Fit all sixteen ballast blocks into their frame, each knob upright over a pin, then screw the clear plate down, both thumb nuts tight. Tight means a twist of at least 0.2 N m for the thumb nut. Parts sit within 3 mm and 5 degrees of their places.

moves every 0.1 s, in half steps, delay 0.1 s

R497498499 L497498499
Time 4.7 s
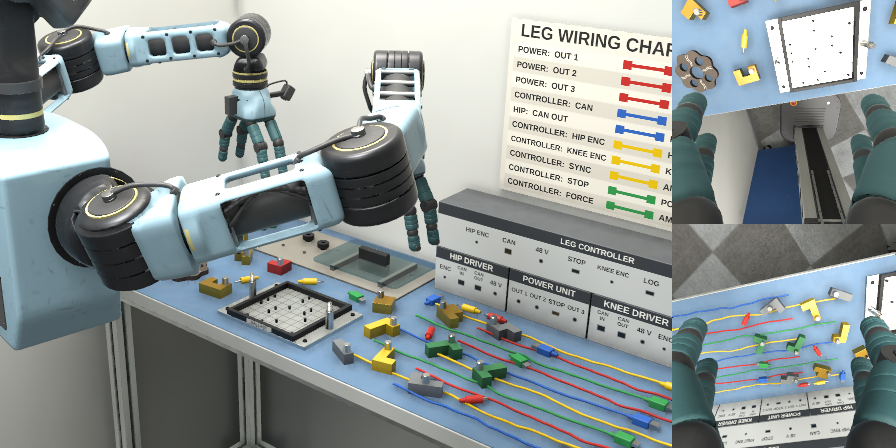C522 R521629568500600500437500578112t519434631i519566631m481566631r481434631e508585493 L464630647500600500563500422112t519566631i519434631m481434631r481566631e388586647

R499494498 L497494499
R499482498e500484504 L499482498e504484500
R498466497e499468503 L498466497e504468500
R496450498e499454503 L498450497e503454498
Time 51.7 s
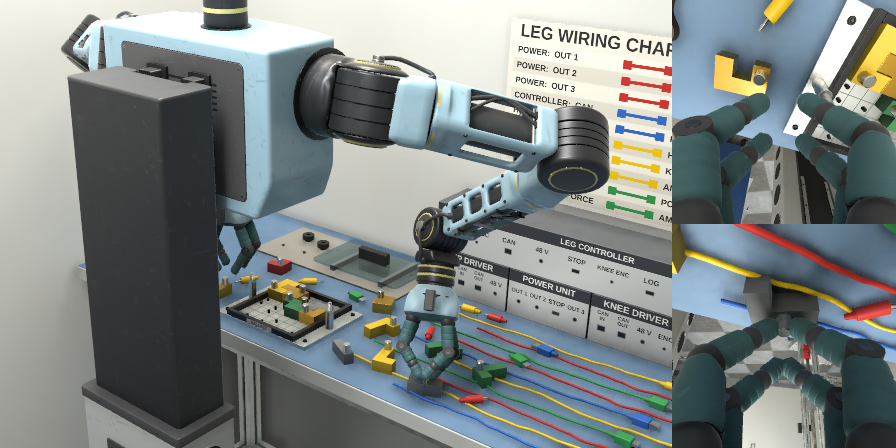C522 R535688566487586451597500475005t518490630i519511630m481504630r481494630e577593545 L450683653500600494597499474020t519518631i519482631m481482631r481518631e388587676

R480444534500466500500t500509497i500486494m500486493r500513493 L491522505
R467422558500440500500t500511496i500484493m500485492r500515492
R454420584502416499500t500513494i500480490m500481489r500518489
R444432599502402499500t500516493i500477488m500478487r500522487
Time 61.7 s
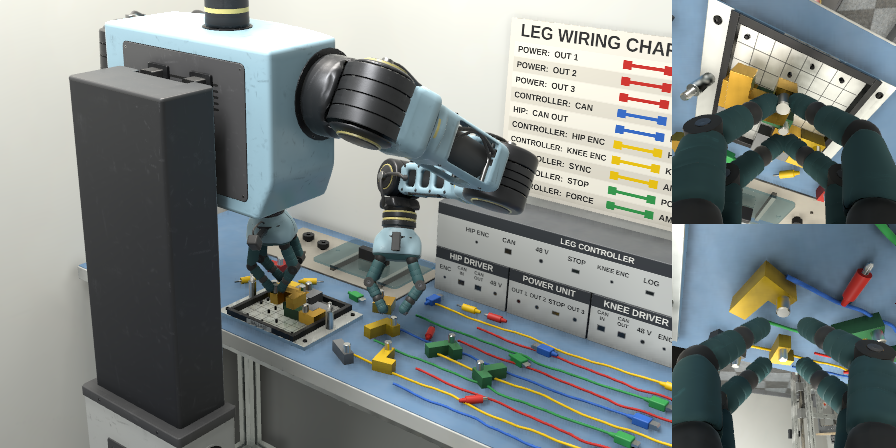C522 R526685614493588454599500485019t518482631i519518631m481518631r481482631e559613573 L476679629511599505405509530006t519510630i519489631m481495629r481505629e437585682

R499510498t500501499m500501500r500502499 L500500496501506502500
R499520498t500505499i500495499m500496499r500507498 L499504494505510504500
R499524498500498500500t500501500i500498501m500498501r500502500 L497514495505510504500
R499520498t500503499i500496499m500496499r500505499 L498520497
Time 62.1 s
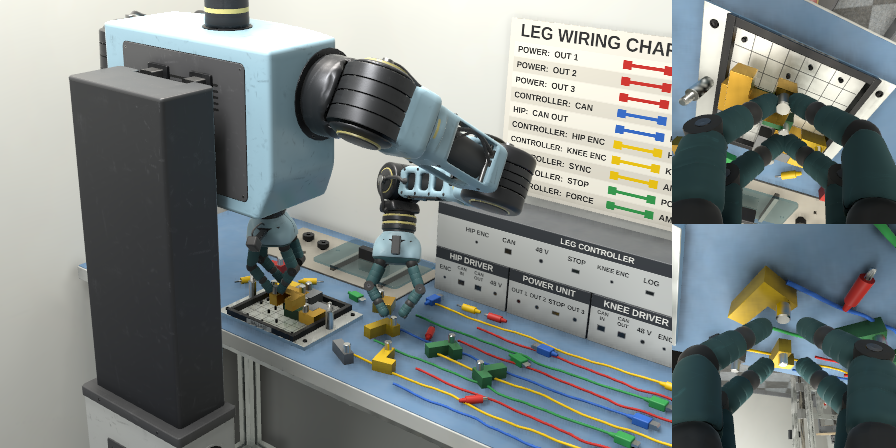C522 R526687614493588453599500486014t518485631i519515631m481516630r481486630e558613573 L476680628509599507406507535006t519510630i519489631m481495629r481505629e440586681

R497512499t500499501i500501501m500500501r500498501 L499520498
R497506499t500499500i500501500 L499514498
L499510498e493514500
L499510498e488518500
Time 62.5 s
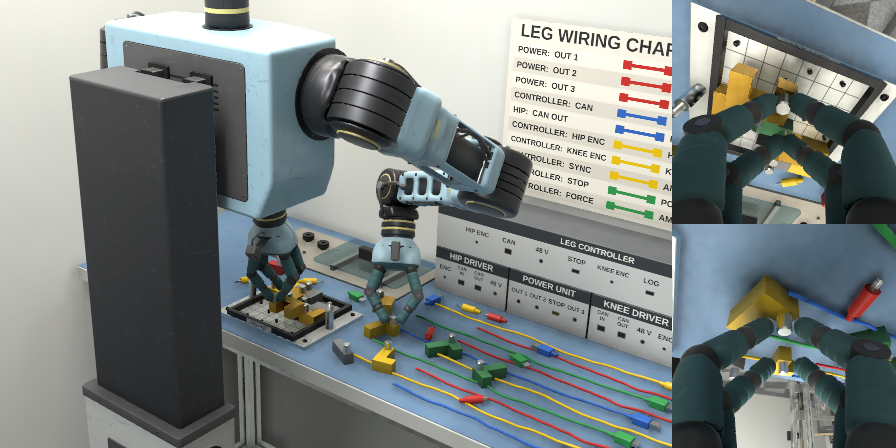C522 R526689614494588453599500486015t518485631i519516631m481516631r481484631e557614574 L476684628509599507407506535006t519510630i519489631m481495629r481505629e440588680

L499514498e486524499
L500518500499502498500e487522498
L500518500e490516499
Rt501499501 L500512500e496510498
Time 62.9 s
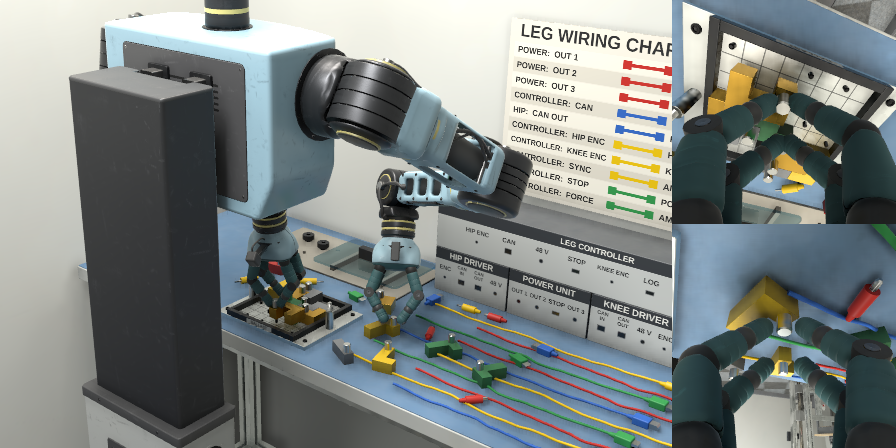C522 R526689614494588454599500486015t518484631i519516631m481516631r481484631e557614574 L476687628510599507407506536006t519510630i519489631m481495629r481505629e438592680

L499510498e498510497
L499508498
hold
hold
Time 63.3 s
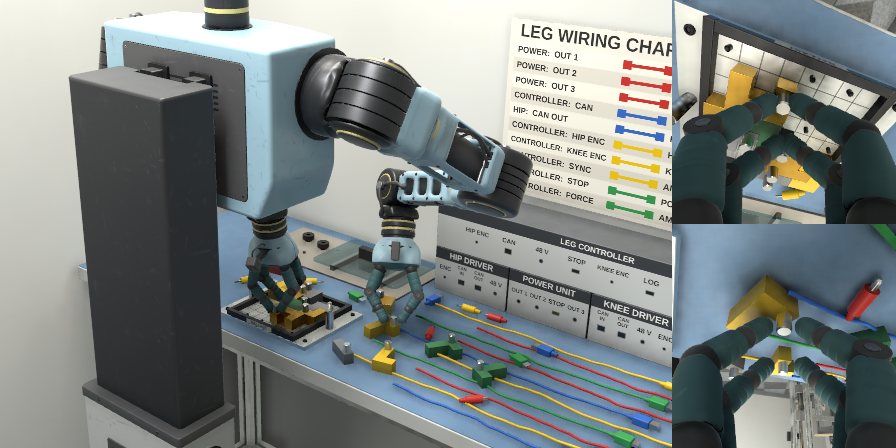C522 R526689614494588454599500486015t519484631i519516631m481516631r481484631e557614574 L476689628510599507407507536006t519510630i519489631m481495629r481505629e438594680

Lt499480490i501533477
Rt500498500
hold
Rt500505500i500495500m500495500r500506500 Lt500484492i500526484m500522486r500478486
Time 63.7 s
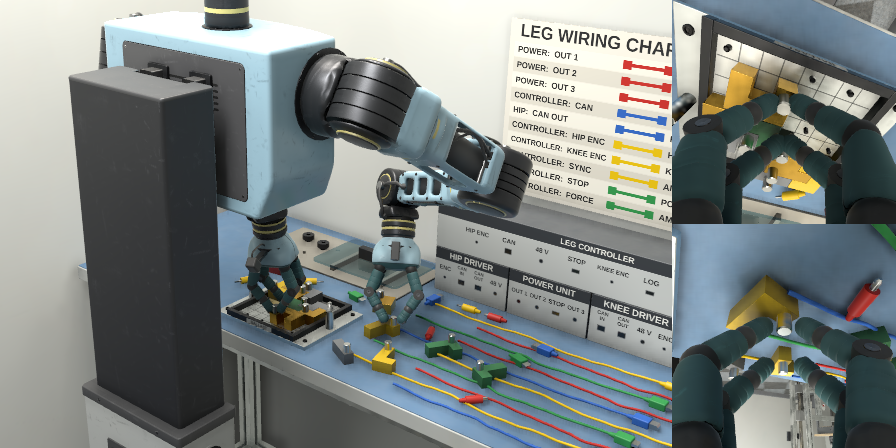C522 R526689614494588454599500486016t519484631i519516631m481516631r481484631e557614574 L476689628510599507407507536005t518511631i519489630m481495629r481505629e438594680

Rt500504500 L499500498t500494498i500509496m500508496r500492496
R501502497t500505500m500494500r500506500 L499500498500498500500t500501500i500499500m500499500r500501500
R501502497500502500500t500505500i500501500m500494500r500506500 L499498498500500500500t500503500i500497500m500497500r500503500
Rt500501500i500501500m500494500r500506500 Lt500505500i500496500m500495500r500505500
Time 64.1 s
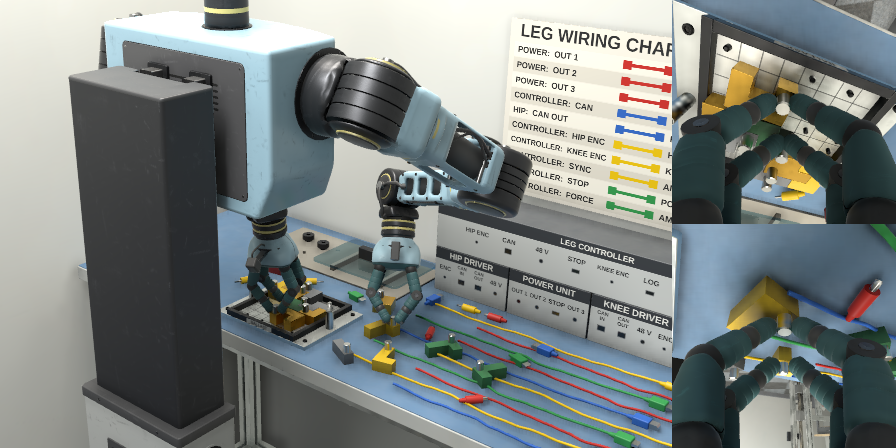C522 R526689615493588454599500486009t519488631i519514631m481510631r481490631e557614574 L476689629510599507407507536010t519512631i519486631m481493630r481507630e438594680

Rm500494500r500505500 Lt500507500i500494500m500491500r500509500
Rt500505498i500490497m500493497r500507497 L501496497t500504500m500491501r500509501
Rt500514494i500478490m500482489r500519489 L501488497i500498500
Rt500522488i500468481m500472479r500529479 L498474501m500496501r500504501
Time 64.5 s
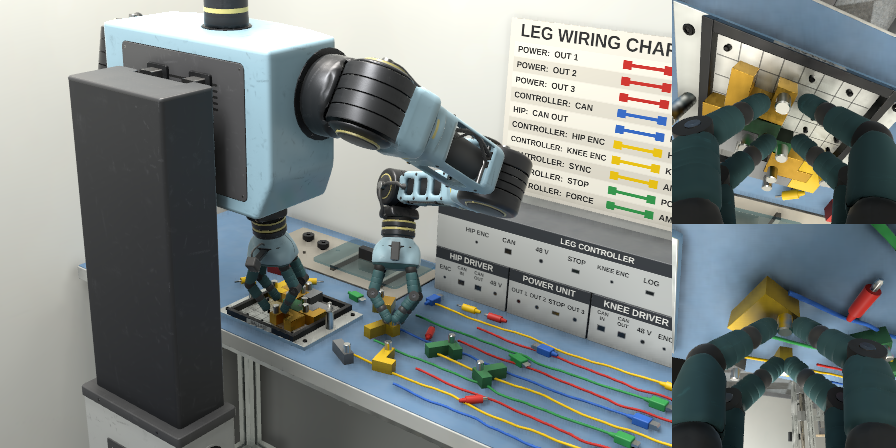C522 R526689615493588454599500485007t518489631i519512631m481506631r481494631e557614574 L476688628510599507407507536021t519518631i519481631m481484630r481516630e438593680

Rt500523487i500468479m500470478r500530478 L488458516503492501500
Ri500468480 L475446537504482500500
L456454569509466499500e399478517
L438470598513452499500e359496507
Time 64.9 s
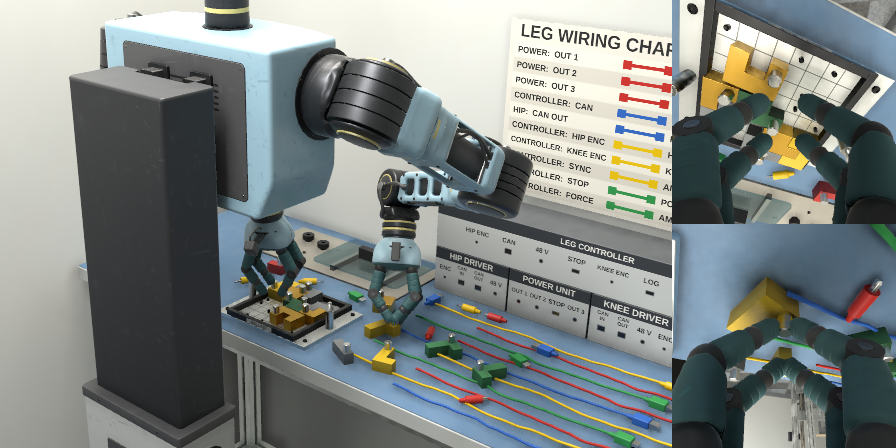C522 R526689614493588454599500485005t518490630i519511631m481505630r481495630e557614574 L473680635509599510404506527020t519518631i519482631m481483631r481517631e429588683

L426486616517444502500e337512492
L419494625520440502500e349506478
Rt500516492i500475486m500478486r500522485 L419498627519438505500
Rt500514494i500478489m500481489r500519489 L419498627519438505500
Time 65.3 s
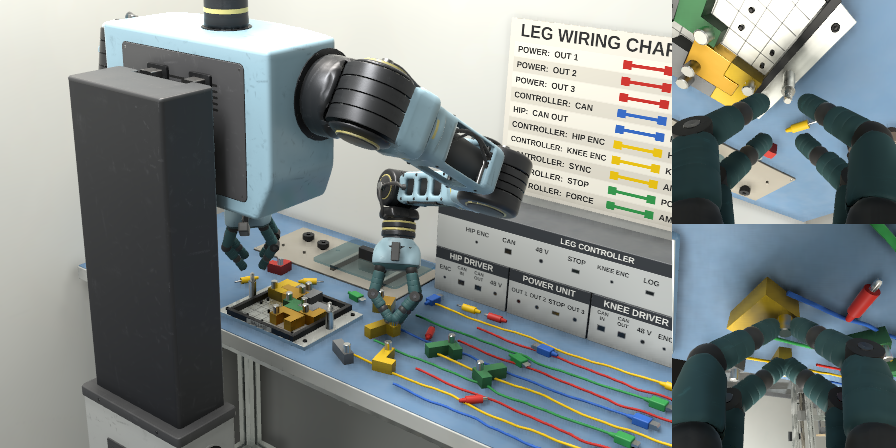C522 R526689614493588454599500485005t518490630i519512631m481505630r481495630e558614574 L458678660501597523401504487020t519518631i519482631m481482631r481518631e401588681

R501498497t500510496i500485493m500487493r500513493 L421498628518438508500e418488469
R501496497 L420498626519438510500e435494471
R501492497i500484493 L420498626518438511500e455492478
R499486498 L422496625516438512500
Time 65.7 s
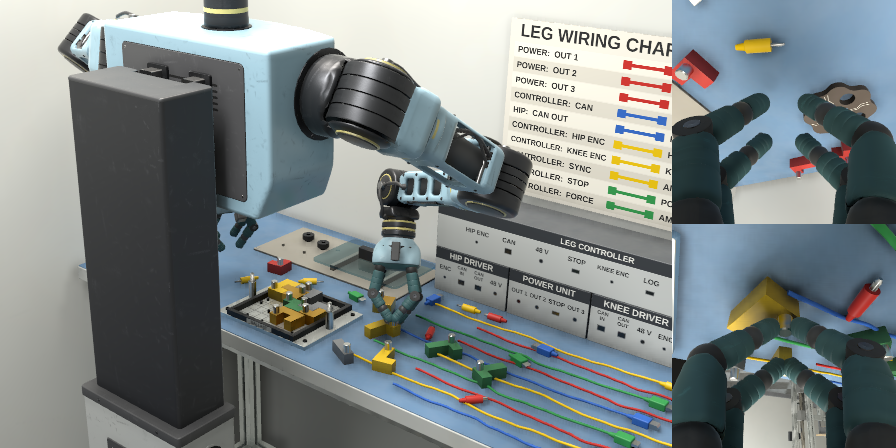C522 R526689614493588454599500485006t518490631i519512631m481506630r481495630e558614574 L444678683486594530412503452020t519518631i519482631m481482631r481518631e388586676

R496478500500506500500 L424496624514438513500
R489470504501514502500 L426496623515438514500
R474458510501534502500 L426498623513438515500
R462448517499554503500t500512495i500482492m500485492r500515492 L428500624512438516500
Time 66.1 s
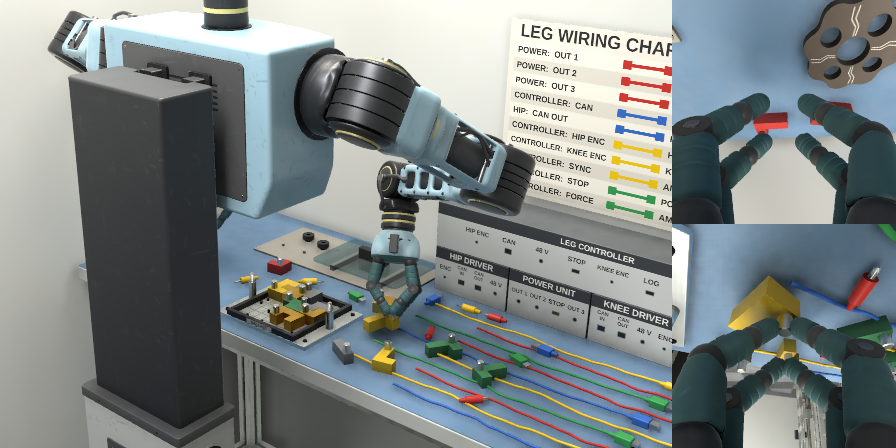C522 R523683616487589455596500472006t518490631i519512631m481506630r481495630e559613573 L430678706467590528437501423020t519518631i519482631m481482631r481518631e387585675

R448456525500570504500t500514494i500479490m500482490r500518490 L431514620510440517500
R442472531502582503500t500516492i500476487m500479487r500521487e497520483 L437526610509444516500
R437488534502586503500t500518491i500473485m500476485r500524485 L452532585507458512500
R437494534502590503500t500520489i500470482m500473482r500527481 L468528557505472509500
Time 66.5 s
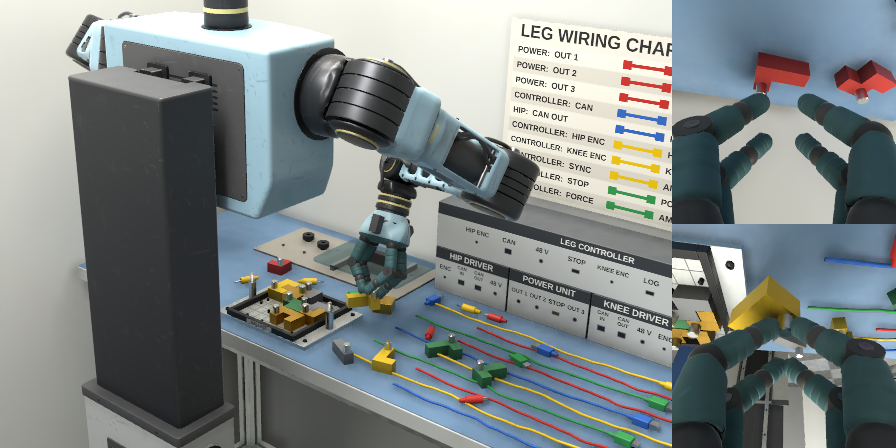C522 R513678622468588466576502435005t519490630i519512631m481505630r481495630e559615570 L420682723453586519462499408020t519518631i519482631m481482631r481518631e396588679

R437498534505590504500t500522488i500467480m500471480r500529479 L482518529503484505500
R438500533505588504500
R443502533504582502500
R450506529504572502500
